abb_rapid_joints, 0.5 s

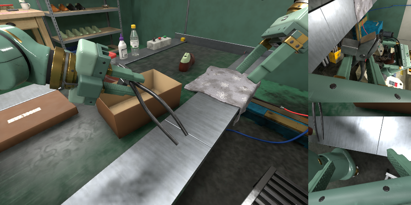R joints 114 48 -51 87 -116 136 -63, 583 -228 971, -4 54 -84, 89 -36 -27, 108. L joints 125 49 -85 119 108 -39 93, 577 24 947, 33 -84 -43, -3 -46 89, 28. Torso joints 76. Head -3 37. Camera 291 -4 1114, 79 -4 -61, -5 -100 0
T_ROB_R: MoveAbsJ [114.1,47.8,-50.6,87.0,-115.7,135.9,-63.4], vmax, fine, tool0;
T_ROB_R: g_MoveTo 108.1;
T_ROB_L: MoveAbsJ [125.0,49.3,-85.0,119.5,108.1,-38.8,93.4], vmax, fine, tool0;
T_ROB_L: g_MoveTo 27.7;
Set_torso [76.5];
Set_head [-2.9,37.2];

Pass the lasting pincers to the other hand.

T_ROB_R: MoveAbsJ [116.5,57.4,-52.7,99.8,-122.2,136.0,-58.1], vmax, fine, tool0;
T_ROB_L: MoveAbsJ [130.3,47.2,-90.1,115.1,105.5,-42.7,116.0], vmax, fine, tool0;
T_ROB_L: g_MoveTo 18.2;
